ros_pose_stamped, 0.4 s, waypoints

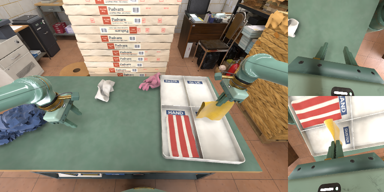R 470 -357 1020, 1 14 -99, 100 -5 0, 3. L 391 302 1002, 8 -18 -98, -100 0 -8, 50. Base. Head 0 48. Camera 118 0 1459, 67 0 -74, 0 -100 0
right_pose: {position: {x: 0.4702, y: -0.3567, z: 1.0203}, orientation: {x: -0.724, y: -0.686, z: -0.054, w: 0.048}}
right_gripper: {position: 0.0033}
left_pose: {position: {x: 0.3911, y: 0.3024, z: 1.0021}, orientation: {x: 0.701, y: -0.707, z: 0.091, w: 0.035}}
left_gripper: {position: 0.0504}
base: {forward: 0.0000, left: 0.0000, turn_left: 0.000}
head: {pan: 0.001, tilt: 0.836}

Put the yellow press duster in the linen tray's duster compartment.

right_pose: {position: {x: 0.4909, y: -0.3885, z: 0.9999}, orientation: {x: -0.728, y: -0.682, z: -0.062, w: 0.036}}
right_gripper: {position: 0.0022}
left_pose: {position: {x: 0.3911, y: 0.3023, z: 1.0020}, orientation: {x: 0.701, y: -0.707, z: 0.091, w: 0.035}}
base: {forward: 0.0000, left: -0.0001, turn_left: 0.000}
head: {pan: 0.000, tilt: 0.836}
